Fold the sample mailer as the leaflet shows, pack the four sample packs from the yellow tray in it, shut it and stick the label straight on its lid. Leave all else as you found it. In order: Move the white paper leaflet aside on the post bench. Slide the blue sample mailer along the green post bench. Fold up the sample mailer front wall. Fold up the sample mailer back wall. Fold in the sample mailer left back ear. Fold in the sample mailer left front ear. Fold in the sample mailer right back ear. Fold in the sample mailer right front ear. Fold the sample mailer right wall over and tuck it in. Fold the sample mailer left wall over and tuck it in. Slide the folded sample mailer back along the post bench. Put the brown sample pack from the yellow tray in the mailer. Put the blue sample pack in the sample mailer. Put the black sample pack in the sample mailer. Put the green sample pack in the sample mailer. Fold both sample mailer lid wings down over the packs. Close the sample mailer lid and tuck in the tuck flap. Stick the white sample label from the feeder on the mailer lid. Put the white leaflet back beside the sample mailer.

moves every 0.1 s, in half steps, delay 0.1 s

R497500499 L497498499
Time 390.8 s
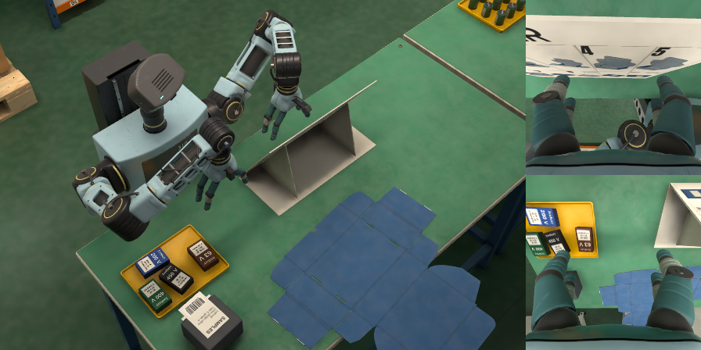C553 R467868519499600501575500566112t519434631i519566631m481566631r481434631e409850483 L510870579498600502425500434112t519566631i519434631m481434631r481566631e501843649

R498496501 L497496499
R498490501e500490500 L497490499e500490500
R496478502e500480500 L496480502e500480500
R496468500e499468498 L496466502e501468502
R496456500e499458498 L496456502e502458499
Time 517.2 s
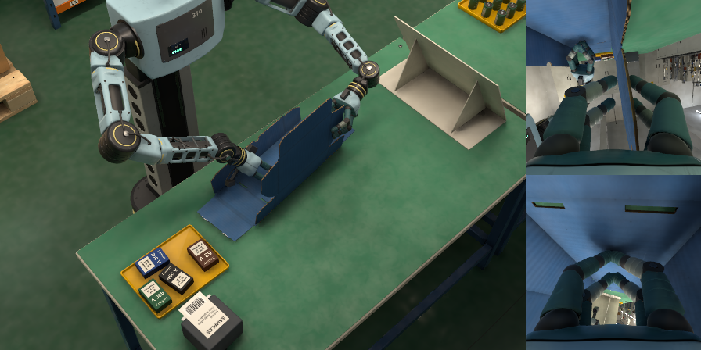C553 R493920573554581521434525571000t519494630i519502628m481505631r481495631e400843537 L542892592438527426573486433000t519519629i519503627m481502626r481524629e531859692

Lt500491498i500512494m500507497r500488497
Lt500488496i500516490m500509495r500484495
L497500503497500497500t500485494i500521485m500515490r500478491
L491502508495500494500t500482493i500524482m500518487r500475489
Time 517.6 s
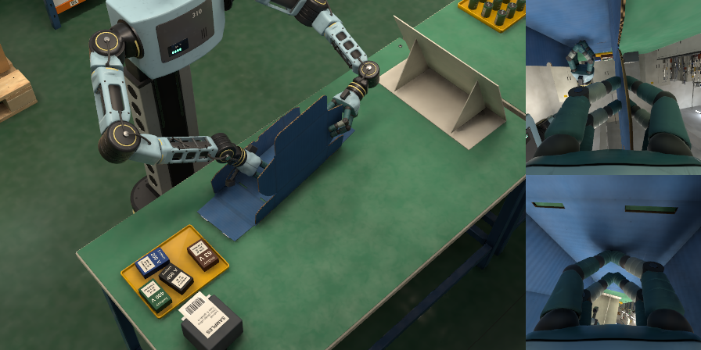C553 R493920573554581521434525571000t519494630i519502628m481505631r481495631e400843537 L542892592438527426573486434000t519518629i519504627m481507625r481520629e531859693

L485502513491500489500t500480491i500526478m500520484r500471486
L480504517490500488500t500479490i500527477m500521482r500470485
L477506519488500486500
L476510521487500485500
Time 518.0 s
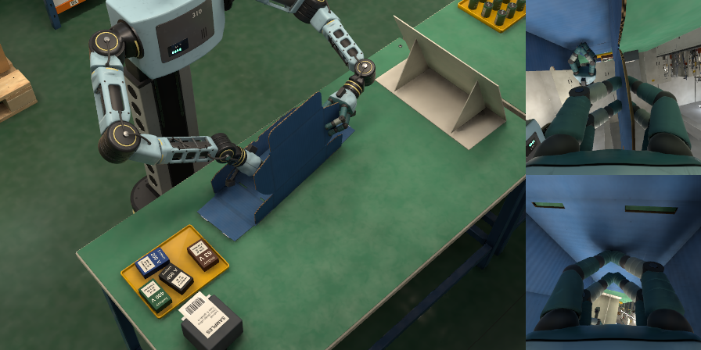C553 R493920573555581521434525571000t519494630i519502628m481505631r481495631e400843537 L539892594441527424572477435000t519518629i519505626m481507624r481520629e530859698

L473512523484500482500
L471514525483500480500
L472516526483500480500
L475518524484502482500
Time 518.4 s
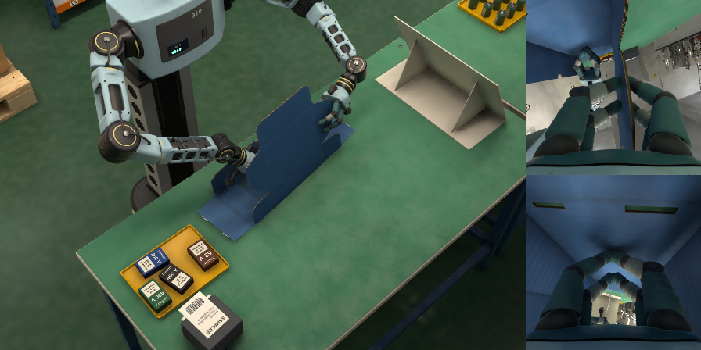C553 R493920573555581521434525571000t519494630i519502628m481505631r481495631e400843537 L535894598444526421569462438000t519518629i519505626m481507625r481520629e527858705

L478518521487502485500
L483516517490502488500
R497520497 L489512512494500492500
hold
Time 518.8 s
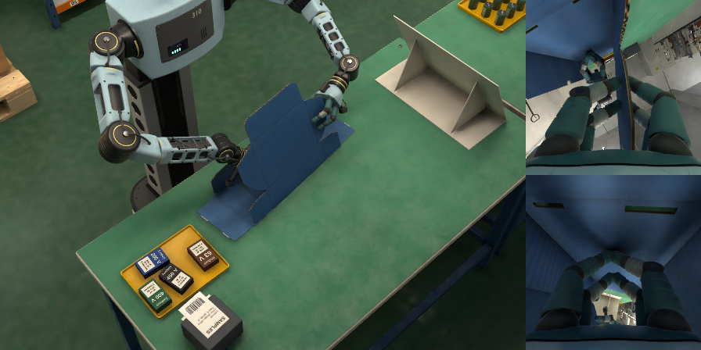C553 R493920573555581521434526571000t519494630i519502628m481505631r481495631e400843537 L531896601446524420565452441000t519518629i519506626m481507625r481520629e525859709

L500506503
Li500526477m500522481r500471486
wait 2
L497510505497500497500
L492514509494500492500
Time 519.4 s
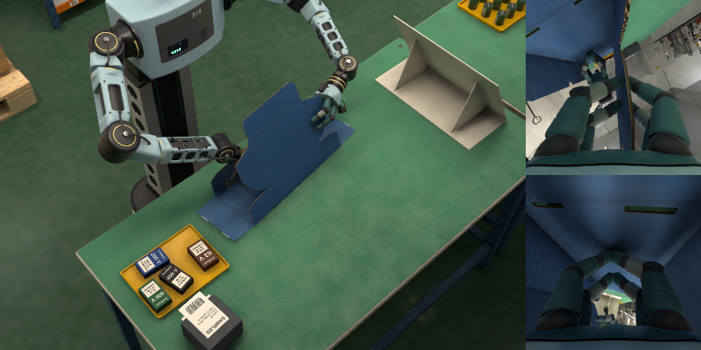C553 R493920573555581521434526571000t519493630i519502628m481505631r481495631e400843537 L531896602446524419564450442000t519518629i519506626m481507625r481520629e524859710

L488518513492500491500
L489518512492500491500
L491518511494500492500
L494516508495500494500t500479491m500522480
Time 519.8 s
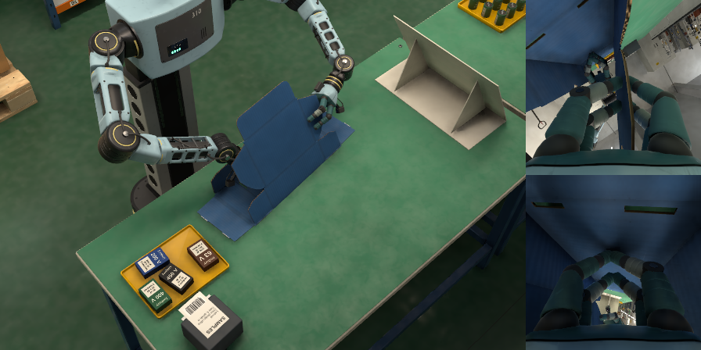C553 R493920573555581521434526571000t519493630i519502628m481505631r481495631e400843537 L528898604447523418561443445000t519518629i519506626m481507625r481520629e522859712

hold
L498510501499500498500
hold
hold
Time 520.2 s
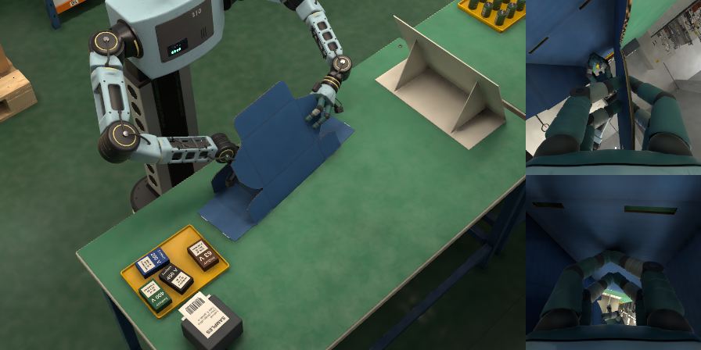C553 R493920573555581521434526571000t519493630i519502628m481505631r481495631e400843537 L528899604448522417560440446000t519518629i519506626m481507624r481520629e521860713

hold
L509500492508500506500
L515494487513500512500
L524488479518500518500
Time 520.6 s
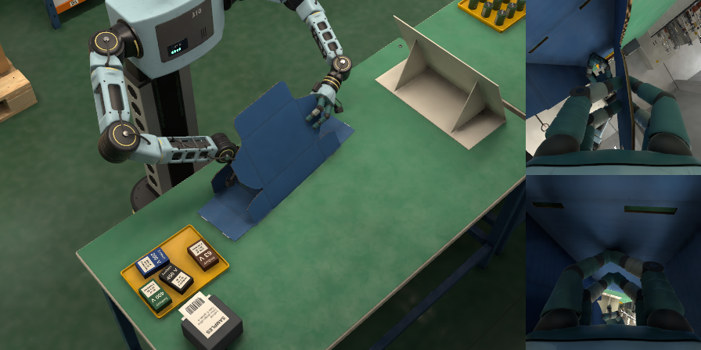C553 R493920573555581521434526571000t519493630i519502628m481505631r481495631e400843537 L528898604447523418561443445000t519518629i519506626m481507624r481520629e522859712

L528484474521500522500i500526476m500523479
L532482470524500525500
L537482466525500526500
L538484465527500529500
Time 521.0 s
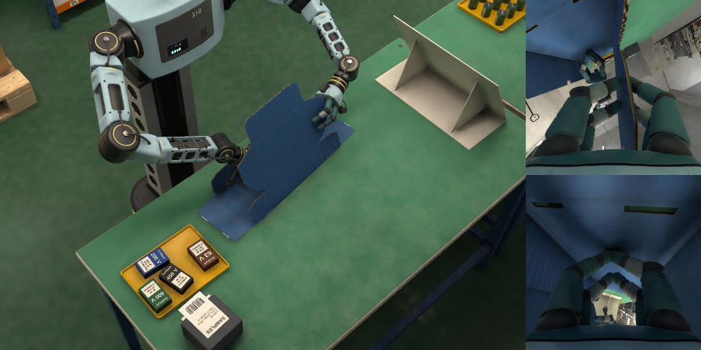C553 R493920573555581521434526571000t519493630i519502628m481505631r481495631e400843537 L533894599444525421568458439000t519518629i519506626m481508624r481520629e526859706

L540484463527500529500
L540488463527500529500
L537490466525500526500
L525494476518500518500
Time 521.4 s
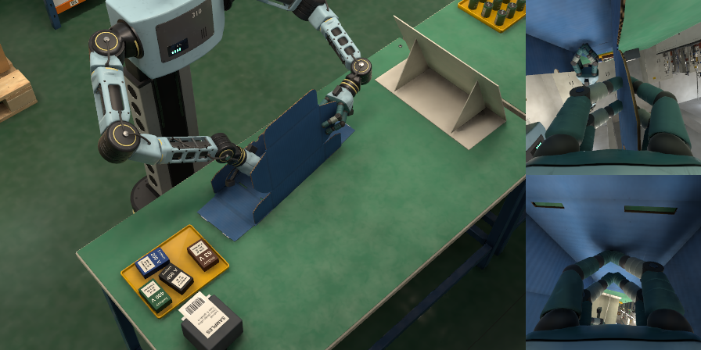C553 R493920573555581521434526571000t519493630i519502628m481505631r481495631e400843537 L539892594439527425573480434000t519518629i519506626m481508624r481520630e530859696

L512498487
hold
hold
hold
L508500491506500508500t500489496i500515489m500512490r500484494
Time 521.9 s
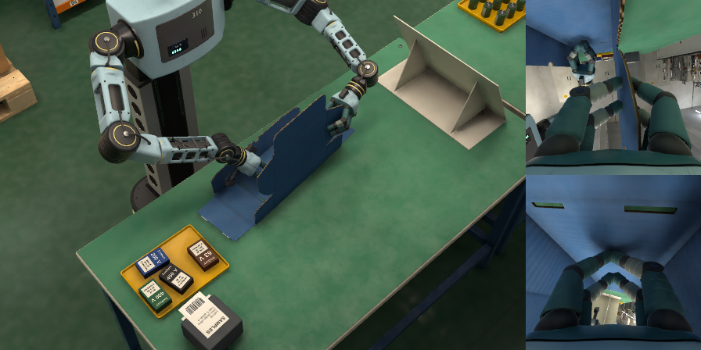C553 R493920573555581521434526571000t519493630i519502628m481505631r481495631e400843537 L541892592438527426573486434000t519518629i519506626m481508624r481520630e531859694

L518498482513500515500t500501500i500501500m500499500r500501500
L526500475520500520500t500502500i500498500m500498500r500502500
L528500474520500520500t500504500i500496500m500496500r500504500
L526504475520500520500t500510500i500481501m500481503r500510500
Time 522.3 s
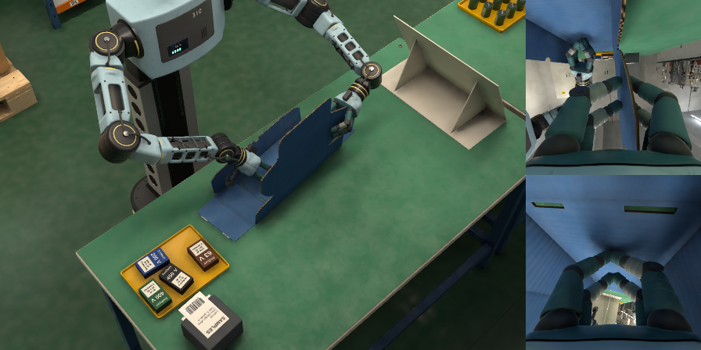C553 R493920573555581521434526571000t518493630i519502628m481505631r481495631e400843537 L544891590436527428574497433001t519521630i519504627m481506624r481523630e532859686

L523504478517500517500t500524501i500459503m500460506r500525500
L520504480515500514500t500519501i500458503m500460506r500522501
L513502484511500509500t500510501i500471502m500470504r500512501
L507502489506500508500m500484501r500499500
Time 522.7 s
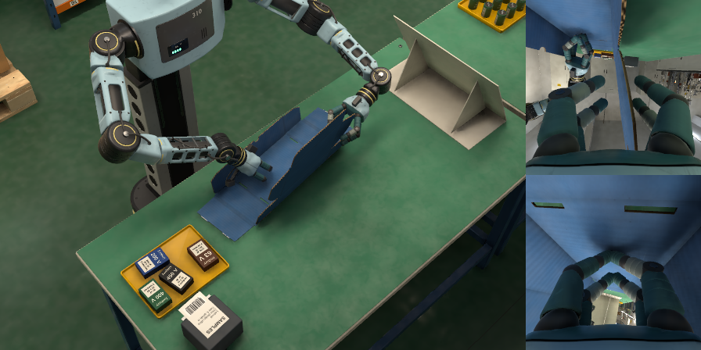C553 R493920573555581521434526571000t518493630i519502628m481505631r481495631e400843537 L548892587433527431573511433056t519541631i519469631m481472631r481543631e534858678

Lm500492500
hold
hold
hold
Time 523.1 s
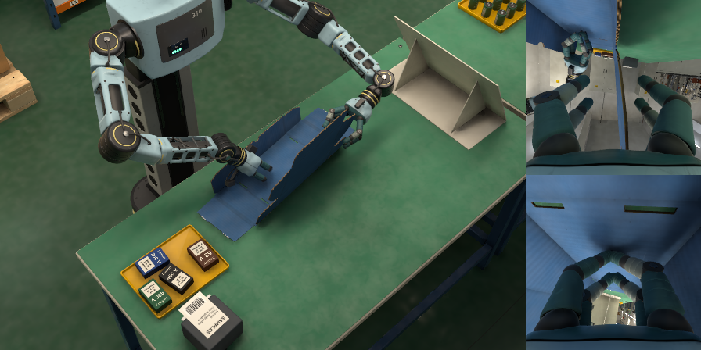C553 R493920573555581521434526571000t518493630i519502628m481505631r481495631e400843537 L549892586432527431573514433063t519540631i519461631m481461631r481540631e534858676

Lm500499500
hold
L502502499
hold
hold
L500500497
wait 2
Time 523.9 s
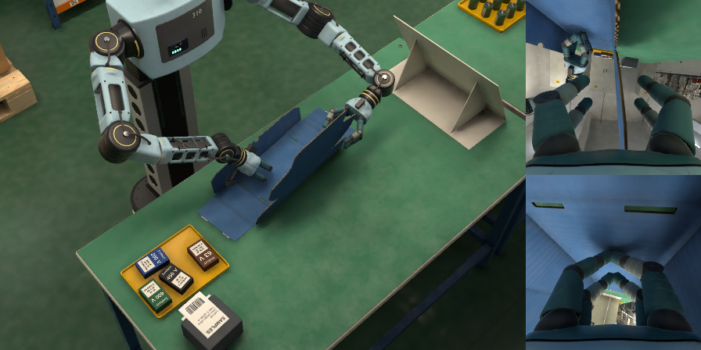C553 R493920573555581521434526571000t518493630i519502628m481505631r481495631e400843537 L549892586432527431573514433063t519540631i519461631m481460631r481540631e534858676

hold
L512498511t500495500i500505500m500505500r500495500
L524494525
L534492537t500495500i500505500m500505500r500495500
L538492541i500504500m500504500r500496500
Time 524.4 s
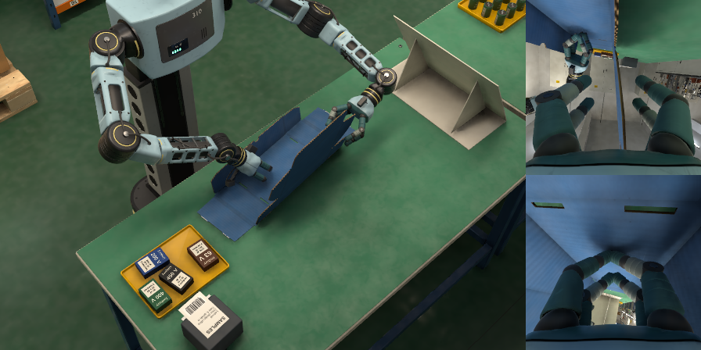C553 R493920573555581521434526571000t518493630i519502628m481505631r481495631e400843537 L552892589432527431573514433055t519536631i519465631m481464631r481536631e534857677

L535498541t500489499i500516498m500516498r500483498
L531504539502500499500t500496500i500506500m500506500r500494500
L523514536506498492500t500489498i500516497m500516497r500484497
L514524532510494484500t500504501i500493501m500494501r500506501
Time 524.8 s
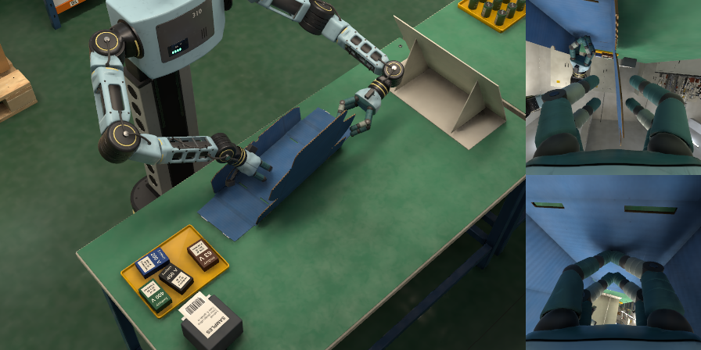C553 R493920573555581521434526571000t518493630i519502628m481505631r481495631e400843537 L558892597433528431574514434038t519528631i519475630m481474630r481526630e535855678

L505534530512492480500r500507501
L499542530513490478500t500507501
L496546529516490479500t500503500
L495550528516490479500
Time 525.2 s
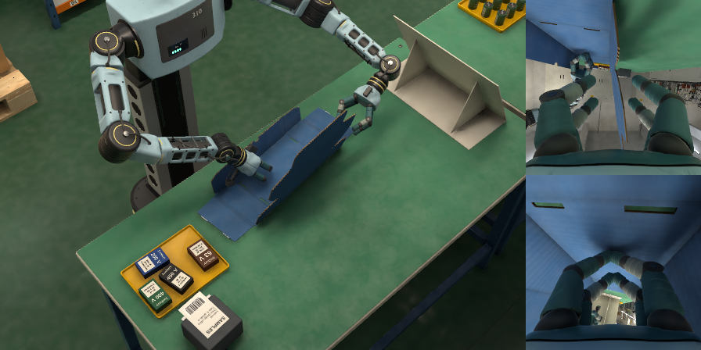C553 R493920573555581521434526571000t518493630i519502628m481505631r481495631e400843537 L558899602441541430579509439049t519533631i519468631m481468631r481532631e535855688

L493550519516492479500
L488548510514492480500
L483546496511492482500
L479544484510494484500
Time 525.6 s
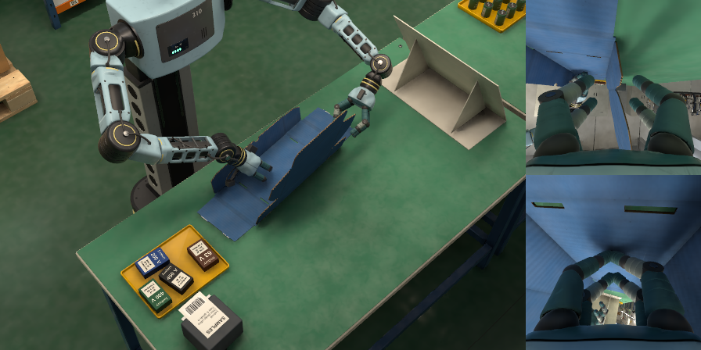C553 R493920573555581521434526571000t518493630i519502628m481505631r481495631e400843537 L557907605450553432582505443050t519533631i519467631m481468631r481532631e534854694

L476544475508494485500
L474542470510494487500
L471544469508496491500
L471540469505498493500
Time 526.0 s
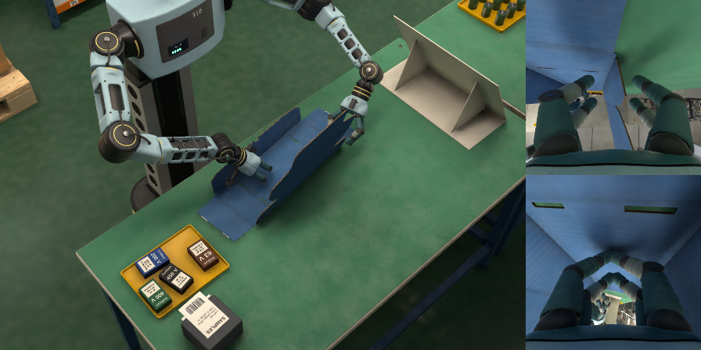C553 R493920573555581521434526571000t518493630i519502628m481505631r481495631e400843537 L553915600457560433584501446050t519533631i519467631m481468631r481532631e533856694

L481528477
hold
hold
L499502498
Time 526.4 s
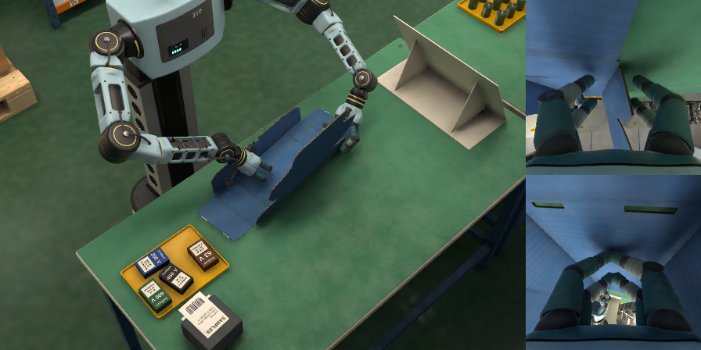C553 R493920573555581521434526571000t518493630i519502628m481505631r481495631e400843537 L551918598458561433584500446050t519533631i519467631m481468631r481532631e532857693

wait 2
L493498504
L485496510
L480496517
L480496520
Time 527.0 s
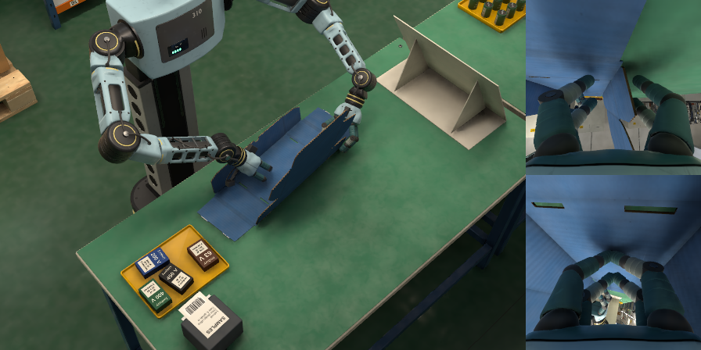C553 R493920573555581521434526571000t518493630i519502628m481505631r481495631e400843537 L549918599458562433584500446050t519533631i519467631m481468631r481532631e532856695

L480496520501502502500
L480494520501504502500
L479494518
L477494517500504500500
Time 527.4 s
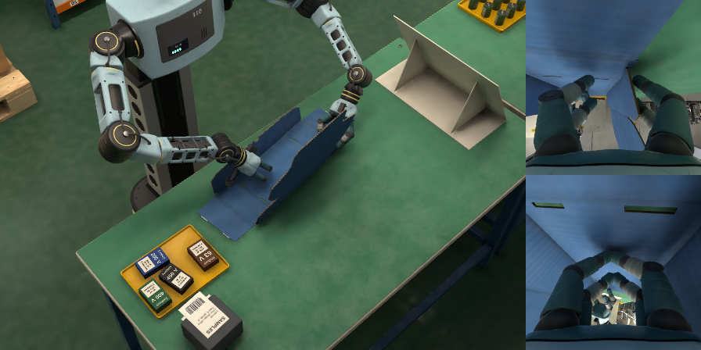C553 R493920573555581521434526571000t518493630i519502628m481505631r481495631e400843537 L546917603457562434584500446050t519533631i519467631m481468631r481534631e532854700

L475496514500504500500
L472496511500504500500
L470496508500504500500r500496499
L469496503500504500500
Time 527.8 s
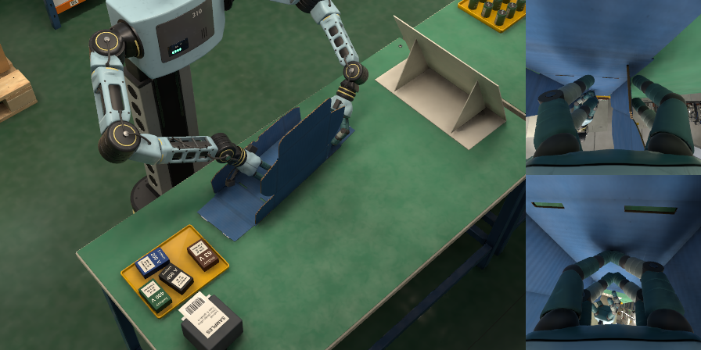C553 R493920573555581521434526571000t518493630i519502628m481505631r481495631e400843537 L542917605456562435583500444050t519533631i519467631m481468631r481536631e532853702

L469498500500506500500r500495499
L471496496
L471498493500506500500r500495500
L471498491r500495500
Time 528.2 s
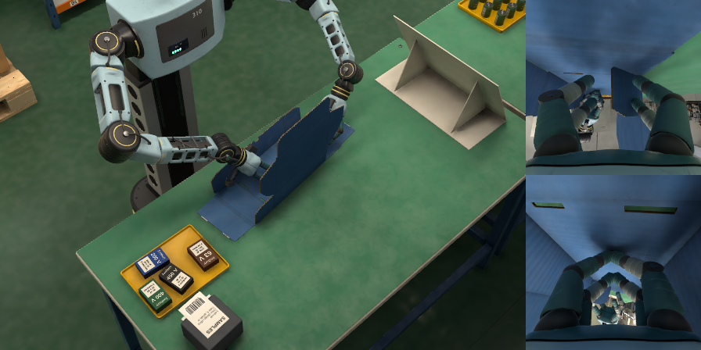C553 R493920573554581521434526571000t518493630i519502628m481505631r481495631e400843537 L537916606455562436582500442050t519533631i519467631m481468631r481535631e531852704

L470498486500506500500r500495500
L472498482500508500500r500495500
L476500478500512500500
L481500474500512500500
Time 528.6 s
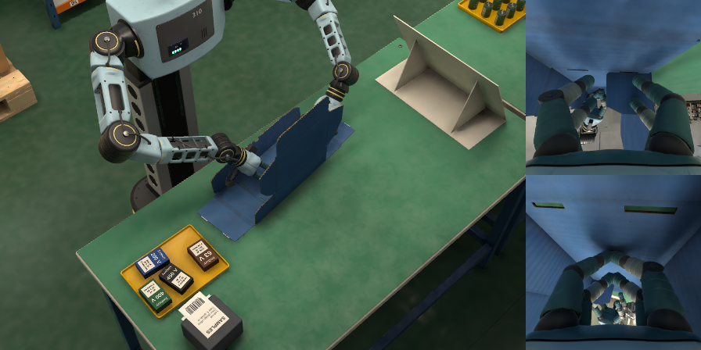C553 R493920573555581521434526571000t518493630i519502628m481505631r481495631e400843537 L532916604452562438580500439050t519533631i519467631m481468631r481532631e531853703

L484502472500512500500
L487502469500512500500
L491502477r500500499
Lr500501500
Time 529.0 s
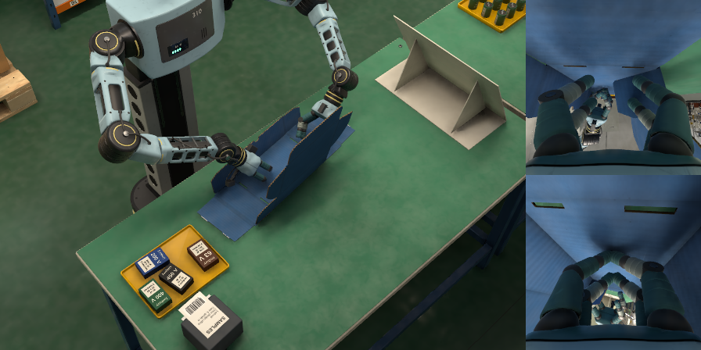C553 R493920573555581521434526571000t518493630i519502628m481505631r481495631e400843537 L529916599448562441575500434050t519533631i519467631m481468631r481529631e532856698

Lr500502500
Lr500503501
Lr500504501
hold
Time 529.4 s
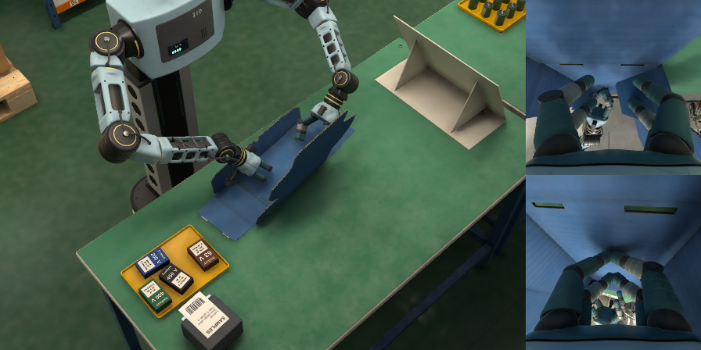C553 R493920573555581521434526571000t518493630i519502628m481505631r481495631e400843537 L529916599447562441574500433050t519533631i519467631m481468631r481530631e532856698

Lr500504500
Lr500504500
hold
Lr500503500
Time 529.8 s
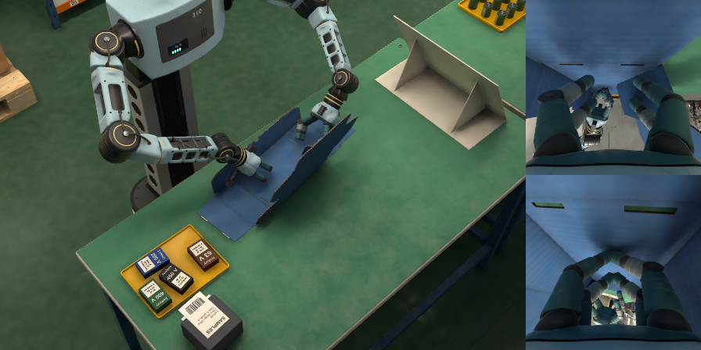C553 R493920573555581521434526571000t518493630i519502628m481505631r481495631e400843537 L529916599447562441574500433050t519533631i519467631m481468631r481533631e532856698

hold
hold
hold
L512500514
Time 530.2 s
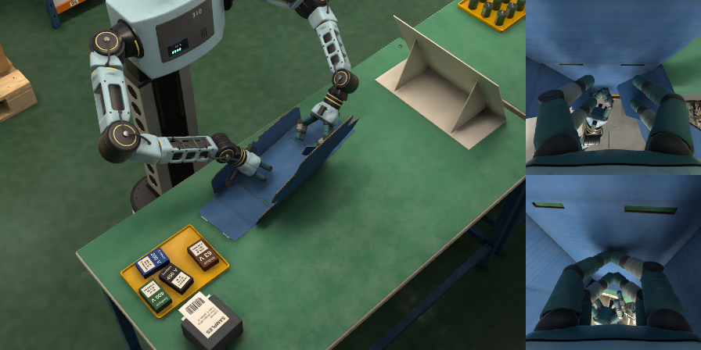C553 R493920573555581521434526571000t518493630i519502628m481505631r481495631e400843537 L529916599447562441574500433050t519533631i519467631m481468631r481534631e532856698

L522500531
L532496546
L533492551
L530488551r500500501
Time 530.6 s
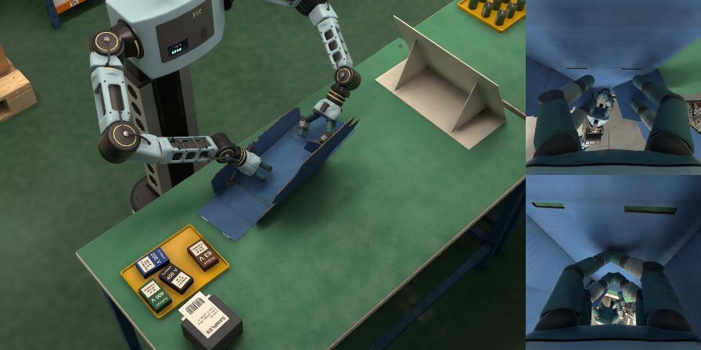C553 R493920573555581521434526571000t518493630i519502628m481505631r481495631e400843537 L533915604447562441574500433050t519533631i519467631m481468631r481534631e532853702

L527486550r500499500
L524484550r500498500
L522484550
L514488535
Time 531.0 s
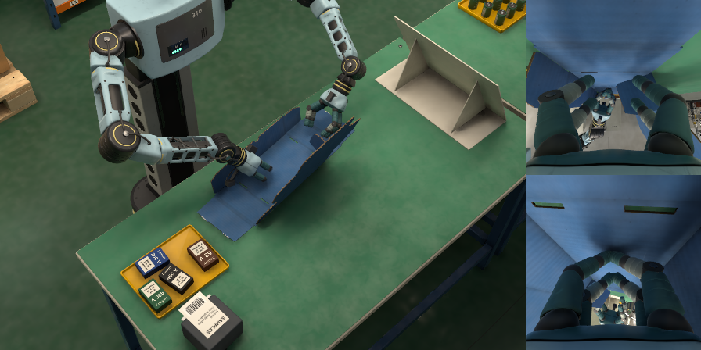C553 R493920573555581521434526571000t518493630i519502628m481505631r481495631e400843537 L537913613448562441574500433050t519533631i519467631m481468631r481534631e532848708

hold
hold
hold
L496492514503502497500t500495500i500505500m500505500r500495500
